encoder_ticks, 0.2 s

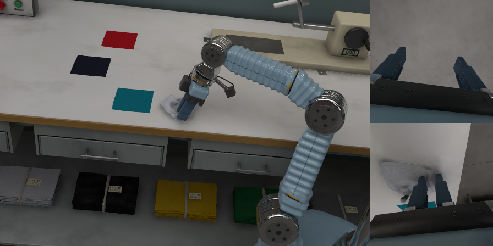R joints 49 -30 -17 96 -9 78 -26, 110 -561 867, 23 -21 -95, 69 72 0, 20. L joints -28 13 -4 59 -19 115 17, 424 203 956, 0 0 -100, 0 100 0, 94. Torso joints 251. Camera 981 214 1768, -59 -51 -63, -72 69 11
2608,1705,1853,3136,1951,2937,1748,20,1734,2192,2004,2723,1828,3358,2236,94,251

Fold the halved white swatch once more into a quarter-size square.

2608,1705,1853,3140,1950,2932,1749,13,1734,2192,2004,2722,1828,3359,2236,94,250
